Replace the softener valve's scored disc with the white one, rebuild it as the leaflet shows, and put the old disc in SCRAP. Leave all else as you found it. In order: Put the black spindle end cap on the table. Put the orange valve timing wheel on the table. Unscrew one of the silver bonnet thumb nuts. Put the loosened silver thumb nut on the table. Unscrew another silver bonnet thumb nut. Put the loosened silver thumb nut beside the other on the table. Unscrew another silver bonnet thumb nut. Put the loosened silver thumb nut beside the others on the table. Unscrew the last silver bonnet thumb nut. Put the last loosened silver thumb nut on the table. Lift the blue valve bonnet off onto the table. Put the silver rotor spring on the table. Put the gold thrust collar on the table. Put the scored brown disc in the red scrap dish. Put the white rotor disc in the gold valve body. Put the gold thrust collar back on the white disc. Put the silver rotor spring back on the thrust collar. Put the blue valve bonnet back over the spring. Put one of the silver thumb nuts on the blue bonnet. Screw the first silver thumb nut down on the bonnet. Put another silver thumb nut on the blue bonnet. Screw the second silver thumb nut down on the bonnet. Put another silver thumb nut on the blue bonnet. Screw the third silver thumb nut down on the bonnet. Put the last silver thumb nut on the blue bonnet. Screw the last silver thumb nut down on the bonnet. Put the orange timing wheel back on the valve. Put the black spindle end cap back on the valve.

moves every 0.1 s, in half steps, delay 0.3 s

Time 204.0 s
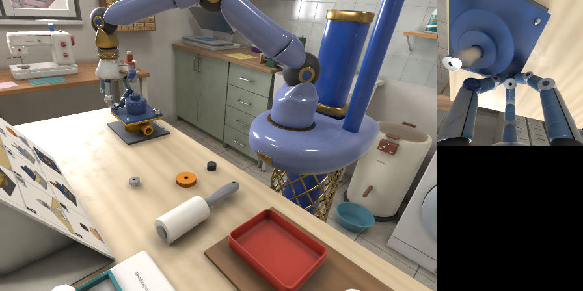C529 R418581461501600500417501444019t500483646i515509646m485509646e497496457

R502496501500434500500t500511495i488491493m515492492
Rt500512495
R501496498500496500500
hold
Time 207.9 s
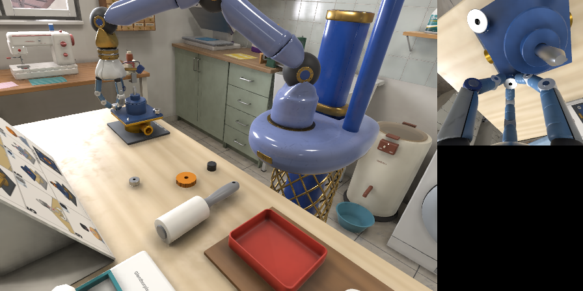C529 R418581461501600501479501402019t500483646i515509646m484509647e497496461

hold
R500500500
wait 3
Rt500507497i492495496m509494495
Rt500501499i499499499m502499499
Rt500499500i501500500m499500500
Rt500499500i501501500m499501500
Rt500498500i501501500m499501500
Rt500498500i502501500m498501500
Rt500496500i503502500m497502500
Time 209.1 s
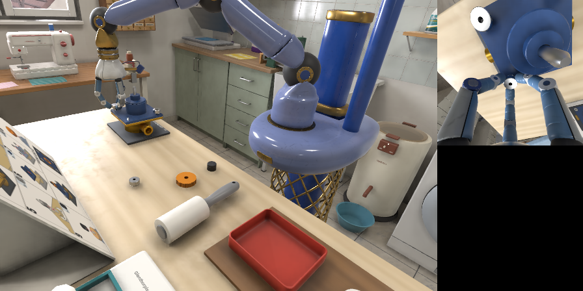C529 R418581461500600501479501402024t500481647i517510646m482510647e497496461

hold
Rt500497500
hold
R500498500500516500500
R501498498500560500500
R501498498500596500500
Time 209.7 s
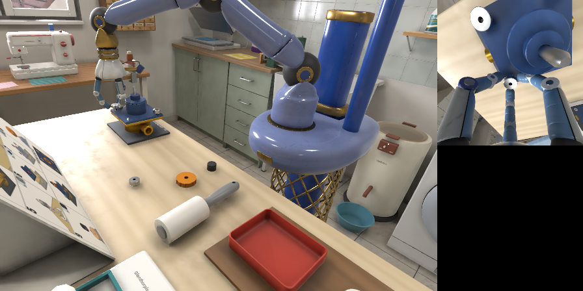C529 R418581461500600501479501402031t500477647i520512646m480512647e497496461

R503500499500610500500
R502502501500594500500
R500500500500552500500
hold
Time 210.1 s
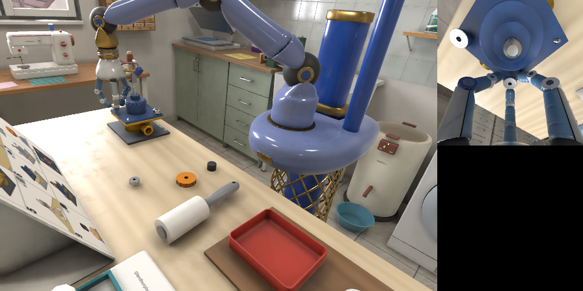C529 R419580461501600500427501431031t500476647i520512646m480512647e497495458

R500500500
hold
Rt500505500i497498500m504497500
Rm505497500
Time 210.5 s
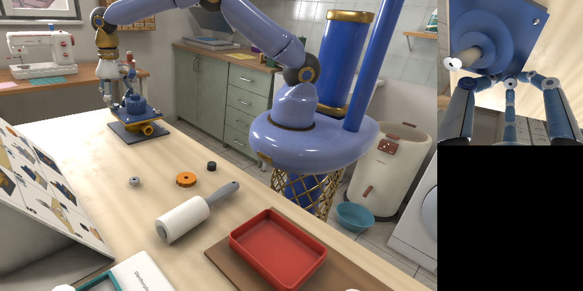C529 R419581461501600500414501450031t500476647i520512646m480512647e497496457

Rt500505500i496498500m505497500
Rt500505500i496498500m505497499
Rt500505500i496498500m501500499
Rt500502499i498499499m504498498
Rt500506497i492495496m510494495
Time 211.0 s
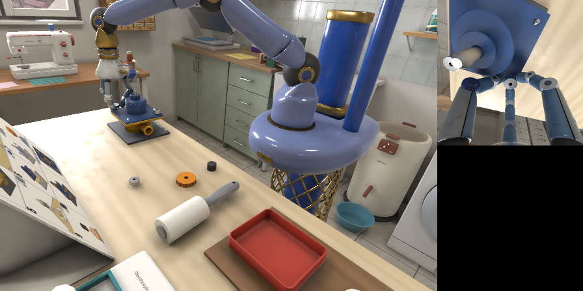C529 R418581461501600500414501449023t500481647i517510646m483510647e497496457

Rt500508495i490493494m513492493
R500498500500482500500t500508496i490494495m512493494
R500498500500440500500
R500496500500404500500
R500496500500390500500t500509496i489494495m514494494
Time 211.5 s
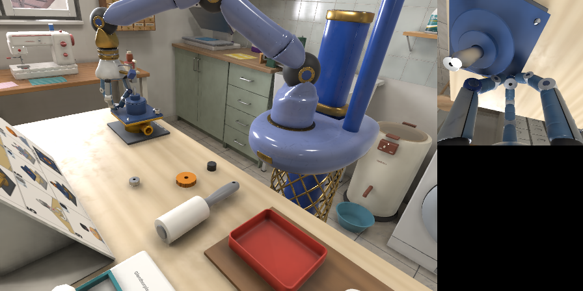C529 R418581461501600500416501445019t500483646i516509646m484508646e497496457

R500496500500406500500i488493494m515493493
R500498500500448500500t500511495i486492493m516492492
hold
Rt500509496i487494494m514493493
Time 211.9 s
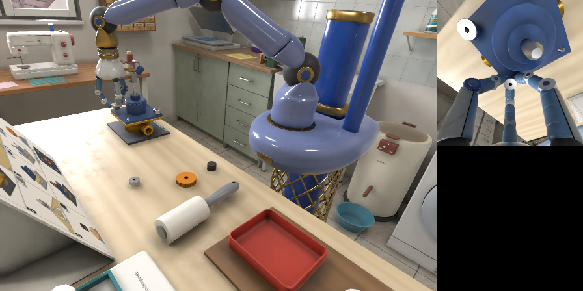C529 R418580461501600501477501403019t500483646i516509646m485508647e497496461

Rt500507497i490496496m511495495
Ri490496495
hold
Ri490495495
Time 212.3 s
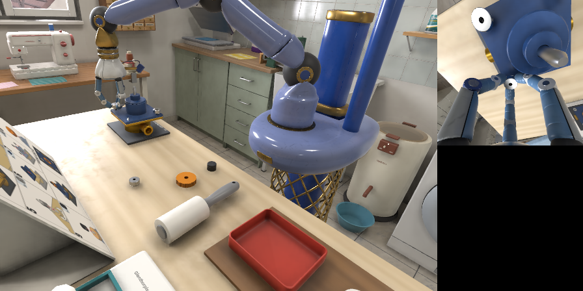C529 R418580461500600501480501402019t500483646i516509646m485508647e497496461

hold
R500498500
R500494500
R500488500
R501480498
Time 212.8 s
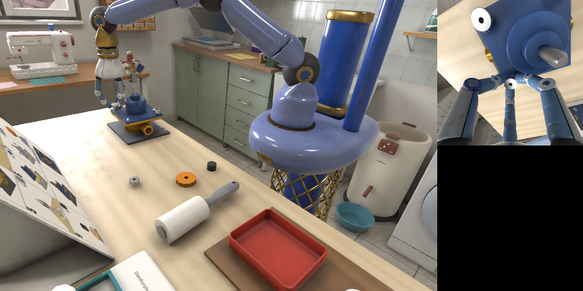C529 R418580461500600501479501402019t500483646i516509646m484509647e497496461

R500472500
R500462500
R500452500
R500444500
